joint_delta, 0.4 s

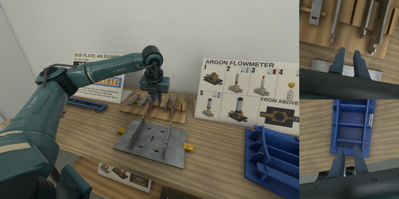R joints 107 48 -75 111 -85 97 49, 453 -172 175, 35 10 -93, 27 -96 0, 20. L joints 105 56 -88 103 -97 92 63, 515 286 109, 35 10 -93, 28 -96 0, 20. Torso joints 261. Base. Head 34 28. Camera 105 51 366, 73 49 -48, 56 -83 0

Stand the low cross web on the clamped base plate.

R500500501499501500500500 L483373482252484445381500 B500500500
